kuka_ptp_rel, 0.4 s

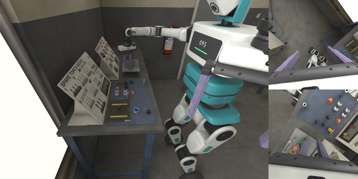R joints 77 65 -74 95 -95 95 -83, 467 -390 115, 0 0 -100, 93 36 0, 32. L joints 155 78 -119 116 -62 115 -89, 306 378 323, 0 0 -100, 76 -65 0, 128. Torso joints 375. Base. Camera 532 523 542, -11 -80 -59, -99 13 1

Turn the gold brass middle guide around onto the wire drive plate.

R: PTP_REL {A1 0.21, A2 -5.18, A3 -0.60, A4 -3.42, A5 -1.11, A6 -0.01, A7 -14.06}
